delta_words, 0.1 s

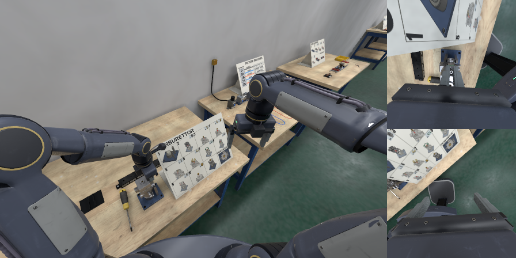R 188 403 348, 0 100 0, 100 0 6, 110. L -191 613 333, 0 100 0, 60 0 -80, 8. Base. Camera 772, 0 69 73, 100 0 0

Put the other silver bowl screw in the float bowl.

R right 0 L down 2 close 8 B500500500
